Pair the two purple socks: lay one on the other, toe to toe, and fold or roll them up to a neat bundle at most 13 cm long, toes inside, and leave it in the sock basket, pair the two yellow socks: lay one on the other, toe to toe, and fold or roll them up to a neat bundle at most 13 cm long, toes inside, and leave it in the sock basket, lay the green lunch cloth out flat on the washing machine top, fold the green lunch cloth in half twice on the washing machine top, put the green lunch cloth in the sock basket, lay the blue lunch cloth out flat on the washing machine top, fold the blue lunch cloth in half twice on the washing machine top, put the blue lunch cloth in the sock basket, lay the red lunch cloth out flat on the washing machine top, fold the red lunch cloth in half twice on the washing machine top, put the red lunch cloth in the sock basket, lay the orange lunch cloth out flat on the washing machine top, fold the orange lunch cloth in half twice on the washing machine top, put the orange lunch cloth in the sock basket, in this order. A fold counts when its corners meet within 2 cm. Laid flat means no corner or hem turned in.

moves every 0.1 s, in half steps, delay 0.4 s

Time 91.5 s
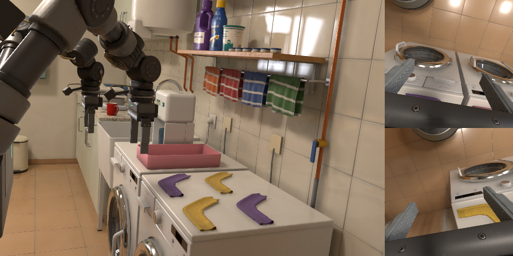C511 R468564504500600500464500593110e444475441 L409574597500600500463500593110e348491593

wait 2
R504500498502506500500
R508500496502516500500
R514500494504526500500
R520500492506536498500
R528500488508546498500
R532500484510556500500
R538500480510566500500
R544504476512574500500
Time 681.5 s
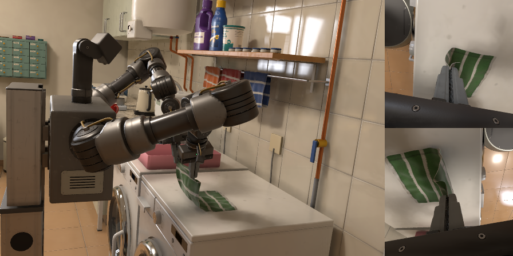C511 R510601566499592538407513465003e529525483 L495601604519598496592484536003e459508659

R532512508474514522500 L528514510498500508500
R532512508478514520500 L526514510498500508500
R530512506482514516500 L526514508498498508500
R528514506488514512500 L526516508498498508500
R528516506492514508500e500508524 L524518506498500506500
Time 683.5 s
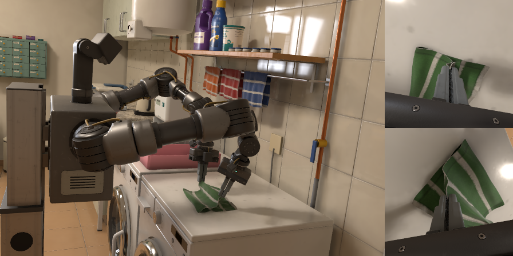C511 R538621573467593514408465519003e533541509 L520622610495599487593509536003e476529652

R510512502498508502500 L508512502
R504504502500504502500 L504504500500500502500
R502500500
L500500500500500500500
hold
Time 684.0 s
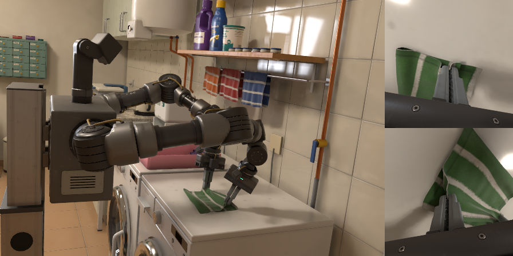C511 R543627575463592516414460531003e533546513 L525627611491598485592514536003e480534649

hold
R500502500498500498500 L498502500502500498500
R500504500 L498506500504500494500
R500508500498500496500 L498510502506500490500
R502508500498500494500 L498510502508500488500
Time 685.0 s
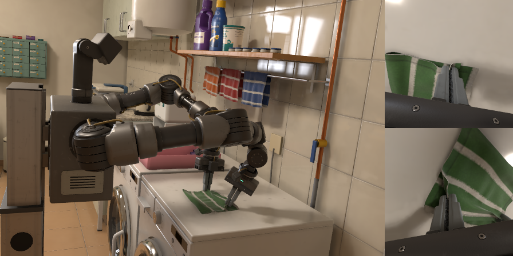C511 R544628575465592515413462532003e533546514 L525630611497599489593507536003e479534650

R508500496494500486509 L508500502502500500507
R510500496496500488500 L510500504
R510500496496500490500 L510502504500500500507
R510500496496500490500 L510502504
R510498498496500490500 L510500504500500500507
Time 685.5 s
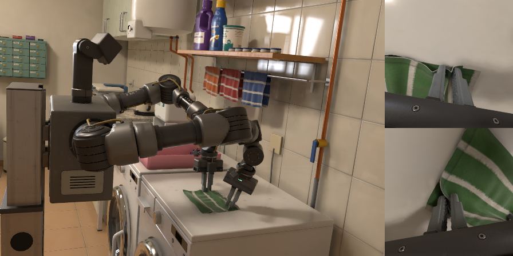C511 R545629574475596511410473534019e532544514 L526630611502600491593502536019e479534651

R512498496496500492500 L510500504
R514500496496500494500 L510502504500500500506
R516502494496500494500 L506502504
R516500494496500494500 L504500502
R516500494498500494500 L502498502
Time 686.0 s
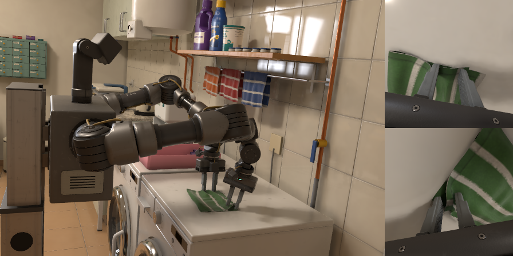C511 R548629573484598507408482535022e532543515 L529630612501600491593502536034e480535650

R514500494498500496500 L502494500
R512500494498500496500 L500488500
R510498494 L500484500
R508494496500498498500e498488498 L498482502e494482498
R508488496500498498503 L500480502
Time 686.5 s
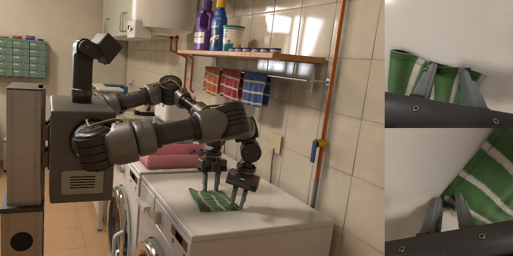C511 R551629572489599505407488535022e531542516 L530630613501600491593502536040e480535649

R506482496500496500500 L498478500
R506480496502494500500 L496482500500502500500
R504486498 L498488502
R502494500500498500500
hold
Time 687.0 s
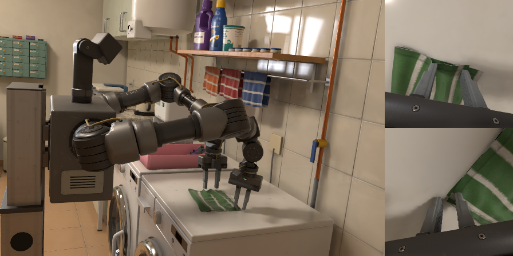C511 R554628571491599504407490534025e531540516 L530626613501600491593502536040e479531649

hold
hold
hold
hold
R500490498500496500500 L496490502500502498500
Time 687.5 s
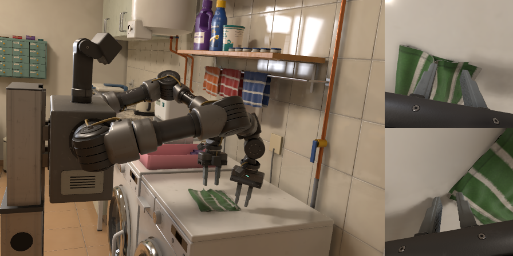C511 R555625570490599504406490532025e530539516 L530624613501600491593502536040e478530649

R502482496500492500500 L492480504500506498500
R500478496502490498500 L488472504500510498500
R498480494502488498503 L484472504500510498500
R496482494502484498500 L484470506500512496500
R496482492504480498500 L484470506500512496500
R492482494504478496500 L484470508500514496500
R492480492504476494500 L482470506500514496500
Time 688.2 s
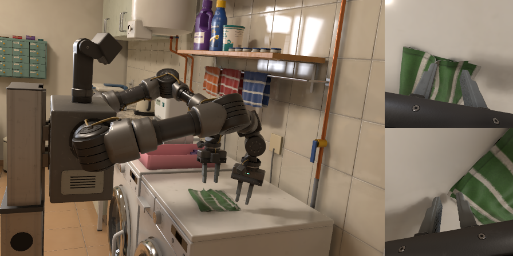C511 R555623570491599504404490527025e530536516 L528621614502600491595501532040e477527650

R490480490506472494500 L482472506500514496500
R488480490506470496503 L482472506500514496500
R486480490506470494500 L482474506500514496500
R486480490506468494505 L484474506500514496500
R482482490508468494500e494474466 L484478506500512496500e478478512
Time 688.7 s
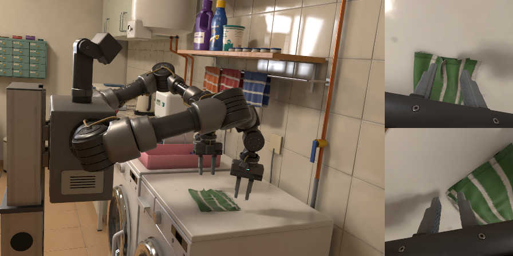C511 R554618568493600506401493508028e530531510 L524613616505599491598497520040e470520655

R484482490508468494500e494476468 L486480506500512496500e478480510
R484482488508468492500 L486482506500510498500e482484510
R484482488506468492500 L488486504500508498500e486488508
R484484490506468494500 L494490502
R484486492506470494503 L496494502500504498500
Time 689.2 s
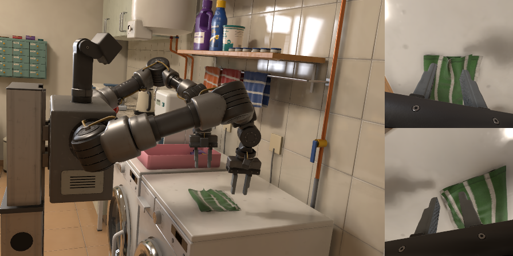C511 R550613565496599510402499480033e529525502 L520606617508599490599493509040e465515659

R484486492506472494500
R486486492506474496504
R488488494506476496500
R488490494506478496500
R490492494504482496500
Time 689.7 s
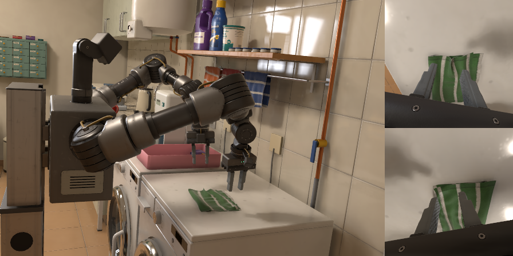C511 R546609563499599515410506456033e528522496 L518604618509599490600491503040e463513660

R492494496502486496500
R494496496502490498500
R496496498502494500503
R498498498
R498500500500498500500
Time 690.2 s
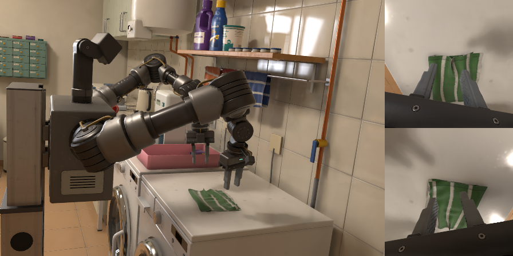C511 R543606561500598520422512439037e527520489 L517604618509599490600491503040e462513660

hold
hold
hold
hold
hold
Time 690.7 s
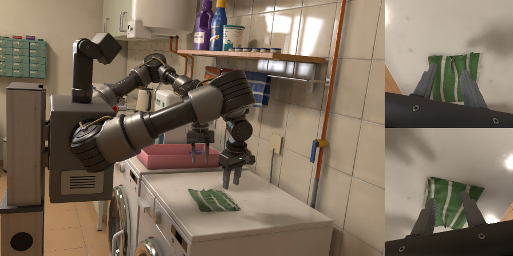C511 R542606561499598521425513435040e527520488 L517604618509599490600491503040e462513660

L502502498500498502500
L506504498500496502500
L512510498500494502500
L516514498500492502500
L520518496500490504500
L524522496500488506503
L530526494500486506500
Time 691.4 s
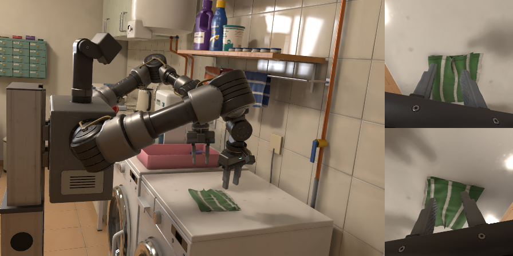C511 R542606561499598521425513435040e527520488 L518604618508599490600492505040e464514659

L532528494500484506500
L532528494500484506500
L532530494502482506500
L532532494502482506500
L532532494500484506500
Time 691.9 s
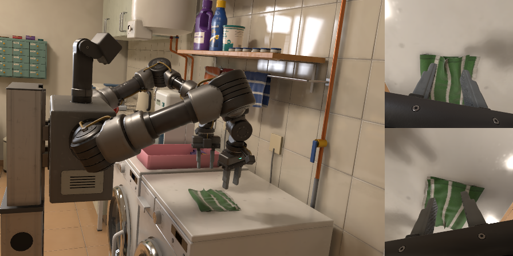C511 R542606561500598521425513435040e527520488 L524609617505599490599496513043e469518655

L530532496500486504500
L528532496500486504500
L524530496500488504500
L518528496500490504500
L514524498502492502500
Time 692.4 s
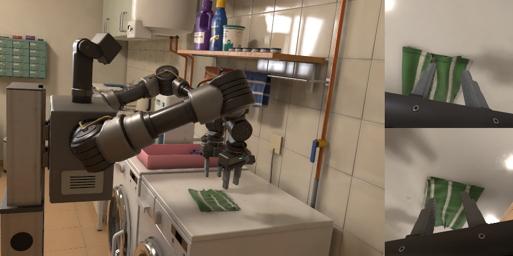C511 R542606561499598521425513435040e527520488 L533617615500600491596502529043e478527647

L508524498
L504522500500498500500
L502522500
L500520500
L500518500
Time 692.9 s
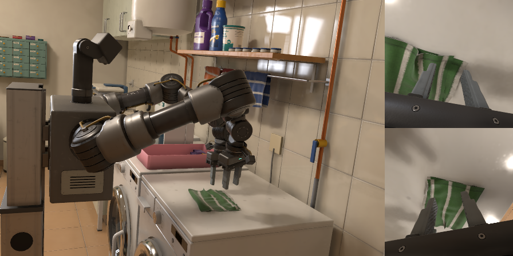C511 R542606561499598521425513435040e527520488 L538625614498600492592505538043e483534642

L500514500
L500510500
hold
L498504500500500500496
L500504500
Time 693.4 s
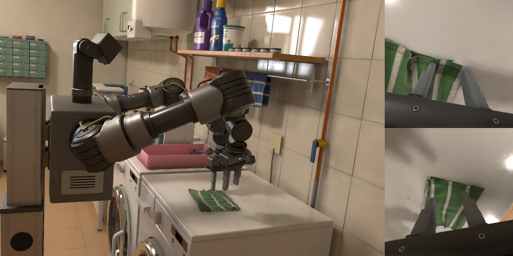C511 R542606561499598521425513435040e527520488 L538630615498600491592505538043e484538642

L502504500500500502490
L504504502
L504504502498500502497
L506504502498500502500
L506502504498500502496
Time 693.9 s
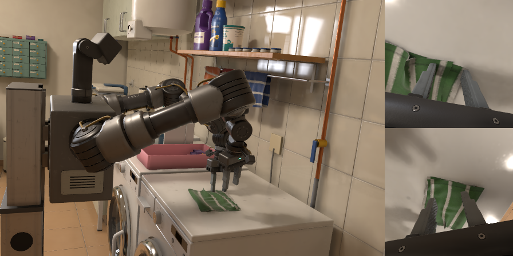C511 R542606561499598521425513435040e527520488 L538631615498600492592505538033e484538642

L506504504500500502500
L506504504500500502495
hold
L504502502498500502500
hold
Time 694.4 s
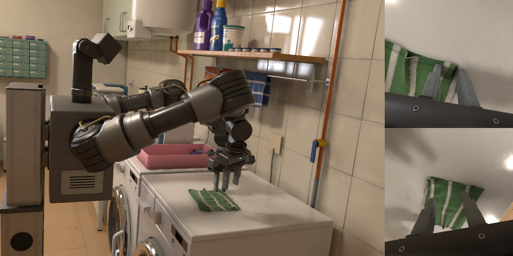C511 R542606561500598521425513435040e527520488 L539630615497600491592506538026e485539640

hold
L498494500
L496484502502500500503
L494472502502500498500e490470504
L492464502500500498504
